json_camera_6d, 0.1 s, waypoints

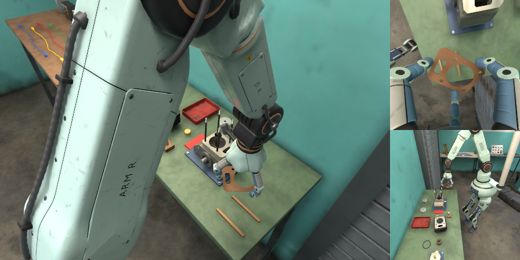R 124 129 688, 0 65 76, 100 -1 0, 90, tips 0 -55 147, 46 26 146, -45 26 147. Base. Camera 712, 0 -72 -70
{"arm": {"position": [0.124, 0.129, 0.688], "rotation": [-0.010, -0.761, 0.649, 1.000, -0.009, 0.004], "gripper": 0.090, "thumb": [0.000, -0.055, 0.147], "index": [0.046, 0.026, 0.146], "middle": [-0.045, 0.026, 0.147]}, "base": [0.000, 0.000, 0.000]}

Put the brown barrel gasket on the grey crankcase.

{"arm": {"position": [0.119, 0.070, 0.686], "rotation": [-0.446, -0.718, 0.535, 0.895, -0.346, 0.282], "gripper": 0.076, "thumb": [0.000, -0.053, 0.147], "index": [0.042, 0.024, 0.146], "middle": [-0.043, 0.024, 0.146]}, "base": [0.000, 0.000, 0.000]}
